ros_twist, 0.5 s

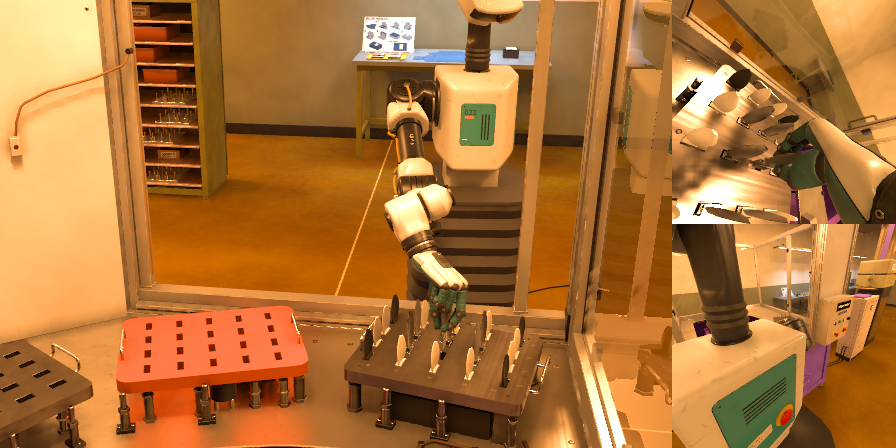R 705 -129 164, 27 -11 -96, 55 83 6, 1, tips 14 39 124, 24 54 125, 6 56 125, -10 43 56, -22 42 51. Base. Camera 2091 -270 879, -94 -4 -35, -5 100 0

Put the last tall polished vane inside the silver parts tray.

twist: {linear: {x: 0.009, y: -0.001, z: -0.029}, angular: {x: 0.02, y: 0.01, z: -0.05}}
gripper: {position: 0.000}
thumb: {thumb_x: 0.000, thumb_y: 0.000, thumb_z: 0.000}
index: {index_x: 0.000, index_y: 0.000, index_z: 0.000}
middle: {middle_x: 0.000, middle_y: 0.000, middle_z: 0.000}
ring: {ring_x: 0.000, ring_y: 0.000, ring_z: 0.000}
little: {little_x: 0.000, little_y: 0.000, little_z: 0.000}
cmd_vel: {linear: {x: 0.000, y: 0.000}, angular: {z: 0.000}}
